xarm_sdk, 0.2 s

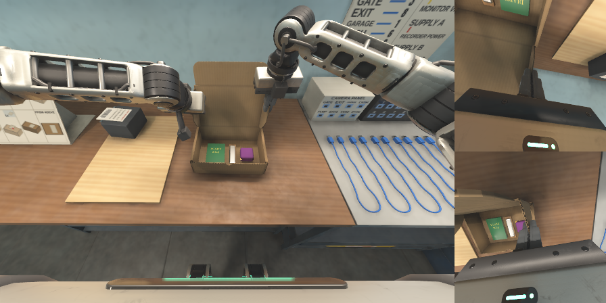R 524 -128 197, 18 1 -98, 4 -100 0, 2. L 522 108 185, 65 -5 -76, 7 100 0, 2. Base. Head 0 52. Camera 115 0 494, 62 0 -79, 0 -100 0
right.set_servo_cartesian([524.4, -127.7, 196.8, -179.8, -10.6, 2.4])
right.set_gripper_position(17)
left.set_servo_cartesian([522.3, 108.4, 184.8, -179.7, 40.9, 176.0])
left.set_gripper_position(16)
base.move(0.0, 0.0, 0.0)
head.move(-0.1, 51.9)

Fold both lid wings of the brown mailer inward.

right.set_servo_cartesian([525.1, -121.8, 196.7, -180.3, -10.6, -4.3])
right.set_gripper_position(4)
left.set_servo_cartesian([521.8, 102.0, 184.7, -180.3, 40.4, 182.3])
left.set_gripper_position(2)
